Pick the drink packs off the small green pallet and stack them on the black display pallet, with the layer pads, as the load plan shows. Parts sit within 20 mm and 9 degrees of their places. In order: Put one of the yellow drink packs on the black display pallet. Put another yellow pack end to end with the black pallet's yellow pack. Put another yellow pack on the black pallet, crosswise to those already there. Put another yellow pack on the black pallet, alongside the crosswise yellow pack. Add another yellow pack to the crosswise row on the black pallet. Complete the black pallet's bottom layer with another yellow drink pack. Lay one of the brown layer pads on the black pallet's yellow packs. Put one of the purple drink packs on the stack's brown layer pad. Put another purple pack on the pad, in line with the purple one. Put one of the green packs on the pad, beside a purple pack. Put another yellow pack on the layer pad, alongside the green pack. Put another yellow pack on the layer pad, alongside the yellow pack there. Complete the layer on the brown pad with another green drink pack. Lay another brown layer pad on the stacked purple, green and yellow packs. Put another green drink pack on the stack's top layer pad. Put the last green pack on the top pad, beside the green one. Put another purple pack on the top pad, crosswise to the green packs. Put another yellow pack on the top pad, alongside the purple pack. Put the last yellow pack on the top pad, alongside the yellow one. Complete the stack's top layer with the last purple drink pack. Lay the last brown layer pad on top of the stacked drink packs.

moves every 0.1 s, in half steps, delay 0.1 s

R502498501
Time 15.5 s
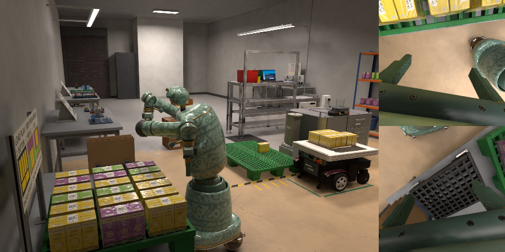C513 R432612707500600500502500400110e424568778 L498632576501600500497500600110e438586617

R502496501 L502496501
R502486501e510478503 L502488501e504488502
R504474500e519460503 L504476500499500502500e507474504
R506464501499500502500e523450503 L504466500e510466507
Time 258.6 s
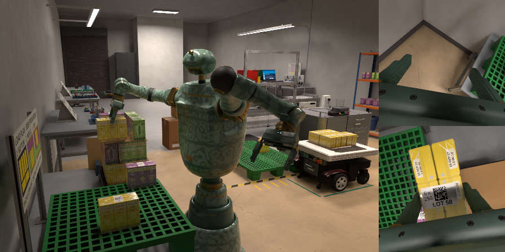C513 R383585657470594487461500592075e437554722 L566584471450566444425501567110e529514493

R473486609499504503500
R473484609
R473486609
R470484608e526514511
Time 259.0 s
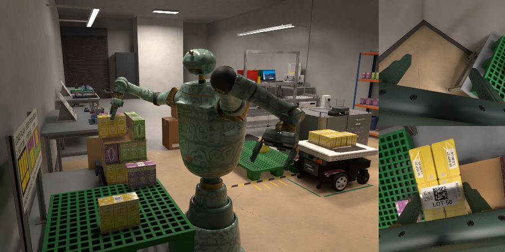C513 R377585680470594487462501593075e447560727 L566584471450566444425501567110e529514493

R474484597
R476484582
R483484560
R492484539
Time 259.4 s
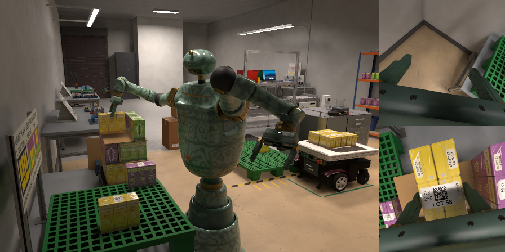C513 R371585701470594487462501593075e451561729 L566584471450566444425501567110e529514493

R496484518
hold
hold
hold
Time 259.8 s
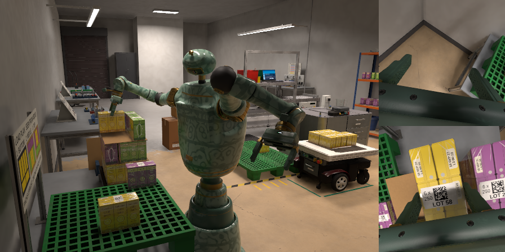C513 R369584707469594487463501593075e451560729 L566584471450566444425501566110e529514493

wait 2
R505486497
hold
R505486497
hold
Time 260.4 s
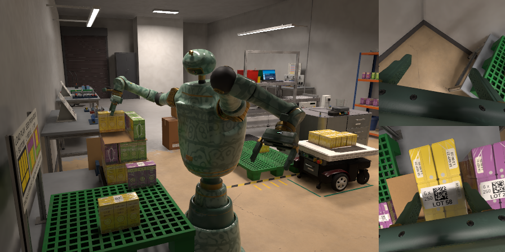C513 R369584706469594487463501593075e451560729 L566584471451566444425501566110e529514493

hold
hold
R510500510
R513512520
R514520522501502502500e521520505
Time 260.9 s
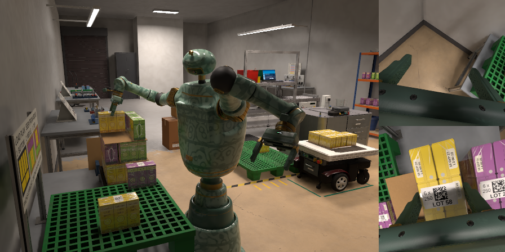C513 R370585708469594487463501593075e452561729 L566584471451566444425501566110e529514493

R511520517
R508516507
R504518500500500500510
R504510498501500502506
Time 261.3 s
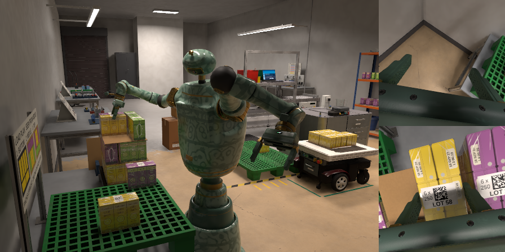C513 R371591711468594487463500593075e455564730 L566584471450566444425501566110e529514493

hold
hold
hold
hold
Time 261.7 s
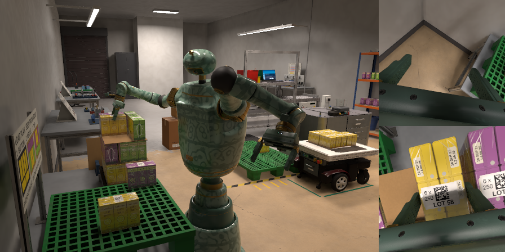C513 R371592710468594488463500593081e456565730 L566584471450566444425500566110e529514493

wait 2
R499502503
R499502503
R499500503
hold
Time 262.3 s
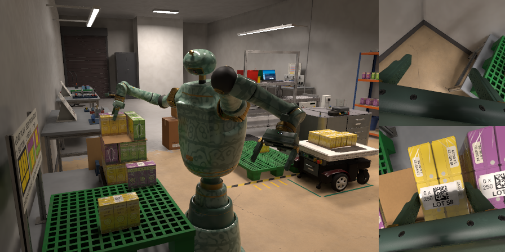C513 R371593711468594488463500593080e456565730 L566584471450566444425500566110e529514493

hold
R501476502
R501450497
R507430476e480476497
R513426449e474476494
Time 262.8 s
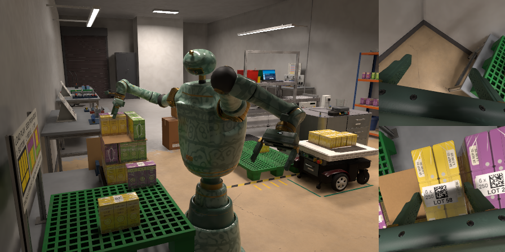C513 R371588711467594488463500593081e455563730 L566584471450566444425501566110e529514493

R518442421e476482493
R523466401500500500503e471488489
R525490392
R525506392
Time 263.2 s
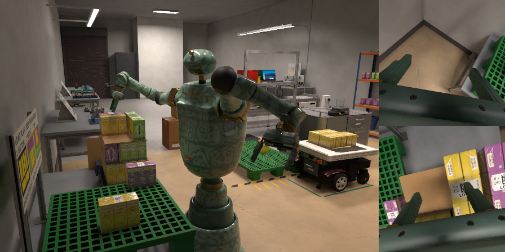C513 R375576695467594488464499593083e450559729 L566584471450566444425500566110e529514493

R525518392
R527524391
R525530392
R523532393497498499503
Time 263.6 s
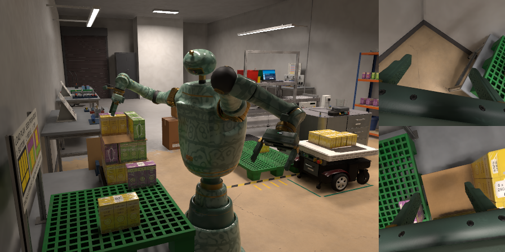C513 R380579673467594489464499593084e444557726 L566584471450566444425501566110e529514493

R525534392
R526536394
R527538396
R527538396497498499503
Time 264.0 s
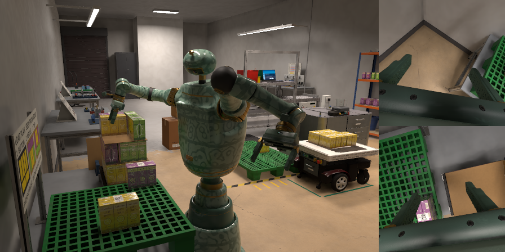C513 R385586650467594488463499593087e433550720 L566584471450566444425501566110e529514493

R526538394e436456435 Le500500500
R524538395499498498500
R525538397
R530540397
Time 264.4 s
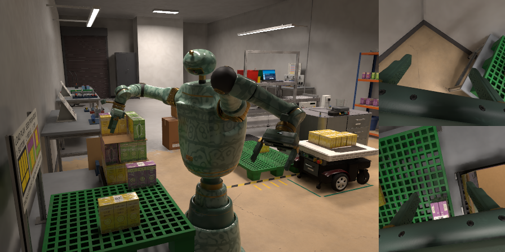C513 R389594628468594488463499593090e420542706 L566584471450566444425501566110e529514493

R528538398497498499500
R530538397
R530538397e462496386
R532538396e470500384
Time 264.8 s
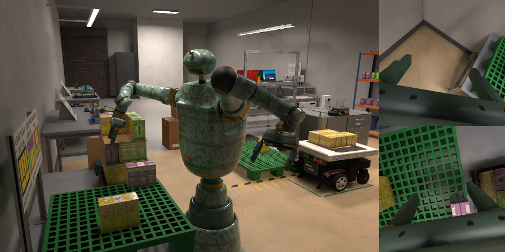C513 R395602606468594488462499593090e408538684 L566584471451566444425501566110e529514493

R532538398e479510384
R535538398e487520386
R535536398e496520390
R535534398
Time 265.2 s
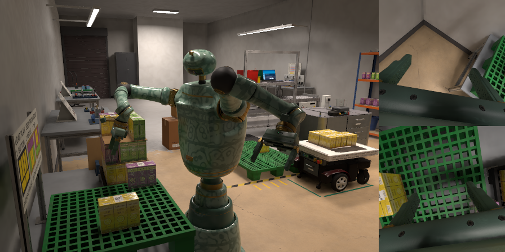C513 R402611584468594488462499593090e403540659 L566584471450566444425501566110e529515493

R538534399
R538536399
R538536399497500499500
R536534400
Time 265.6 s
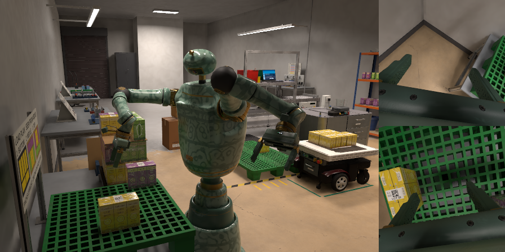C513 R409618563468594488462499593090e406545635 L566584471451566444425501566110e529514493

R535534398
R534534401
R532532409
R525526422
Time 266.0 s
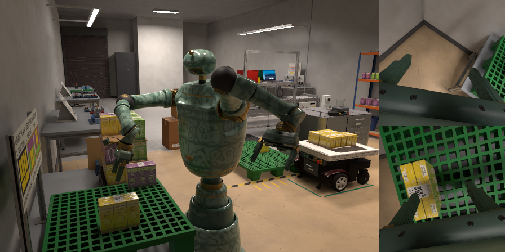C513 R416626541469594488462499593090e415553615 L566584471451566444425501566110e529514493

R516518443
R511512462
R505506481
hold
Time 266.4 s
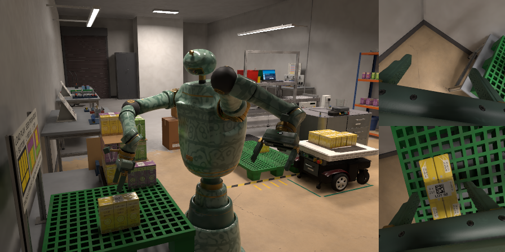C513 R421631528469594488462500593090e425558603 L566584471450566444425501566110e529514493

hold
hold
R500516500
R499532498498498501500
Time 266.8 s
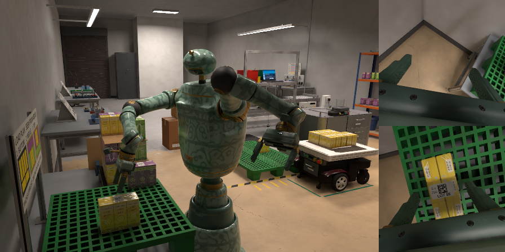C513 R421631528469594487462500593090e425558603 L566584471450566444425500566110e529514493

R501542497
R502546499
R503546501
R501542502
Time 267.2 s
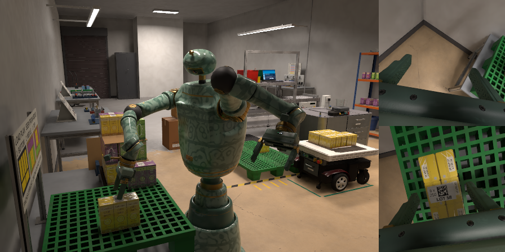C513 R421639527468594486461500592090e427564602 L566584471450566444425500566110e529514493

R500534500
R500526500
hold
R501504502
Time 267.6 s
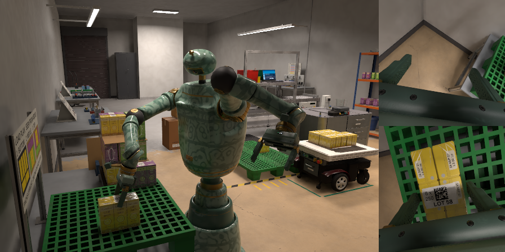C513 R421647527468594486461500592090e430569601 L566584471450566444425500566110e529514493

hold
R501500502500500500473
hold
hold
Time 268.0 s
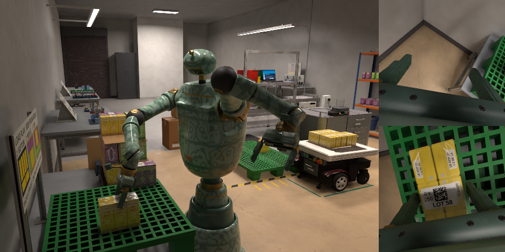C513 R421648527468594486461500592075e430569601 L566584471450566444425500566110e529514493

R500498500
R500494500
R500474500
R499446503
R495410512
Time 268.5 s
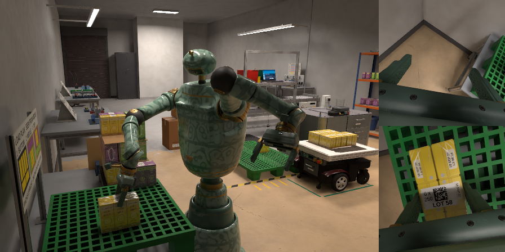C513 R421646528469594487461500592075e429569602 L566584470450566444425500566110e529514493

R494380526
R488382548
R480400568
R474420585
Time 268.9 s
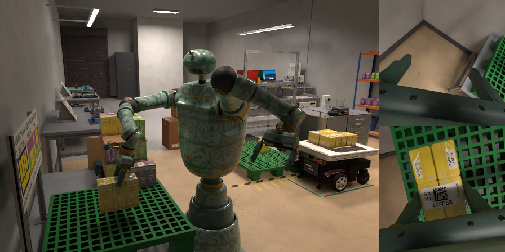C513 R419626535469594487461500592075e420555608 L566584470450566444425500567110e529514493

R471428592
R468434595
R467440598
R468444600
